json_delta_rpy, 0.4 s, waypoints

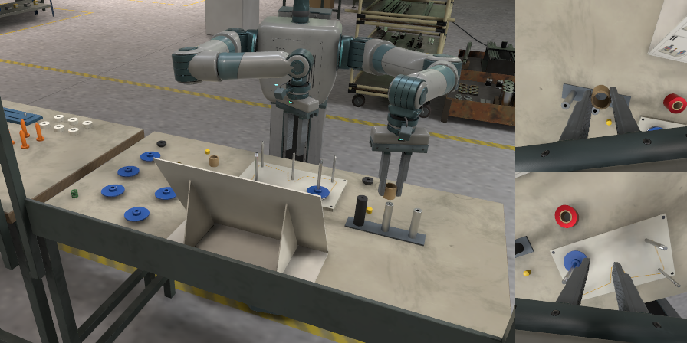R 552 60 167, 1 0 -100, -61 -79 -1, 40. L 760 330 180, 0 0 -100, 15 -99 0, 31. Base. Camera 1822 189 787, -86 -16 -48, -20 98 2

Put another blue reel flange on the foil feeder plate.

{"right": {"position": {"x": -1.6, "y": -160.9, "z": -28.3}, "rotation": {"roll": -0.2, "pitch": 0.4, "yaw": 1.8}}, "left": {"position": {"x": -0.1, "y": 0.5, "z": 0.0}, "grip": 0.19}, "base": {"forward": 0.1, "left": -0.1, "turn_left": 0.0}}
